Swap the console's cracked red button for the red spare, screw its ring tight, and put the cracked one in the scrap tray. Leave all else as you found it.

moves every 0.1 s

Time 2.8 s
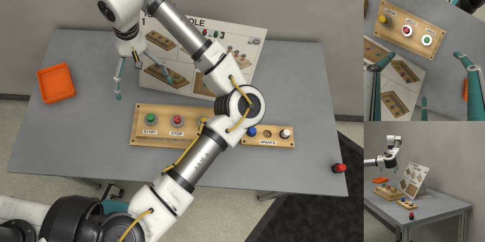C568 R467671356500600500401500517175t500404700i583548700m417548700e534636312

hold
hold
hold
hold
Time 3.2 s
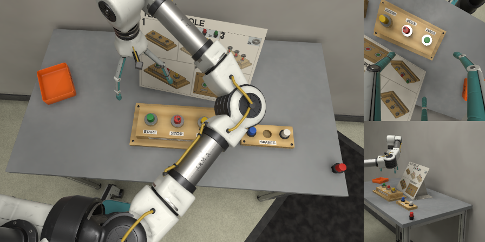C568 R467671356500600500401500517175t500404700i583548700m417548700e534636313

hold
hold
R507502492t500501500i499500500m501500500e511499490
R515504485t500507500i494497500m506497500e521493479
R527508476500501500500t500512500i490494500m510494500e533488465
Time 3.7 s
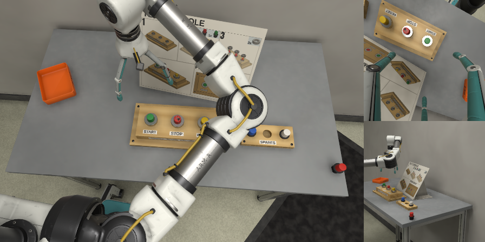C568 R468672355500600500401500517174t500407700i581547700m419547700e536636311

R535510469500502500500t500511500i490494500m510494500e540486454
R543514462500503500500t500511500i491494500m509494500e545484442
R547518459500503500500t500511500i491494500m509494500e546484433
R548525458500503500500t500511500i491495500m509495500e543493431
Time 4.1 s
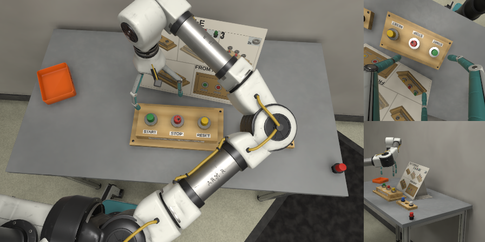C568 R481676345500600501402500519142t500423700i567538700m433538700e549630295

R545532460499503500500t500511500i490495500m510495500e538504434
R536540467499503501500t500511500i490495500m510495500
R526545475t500511500i490495500m510495500
R516544484499502500500t500511500i490494500m510494500
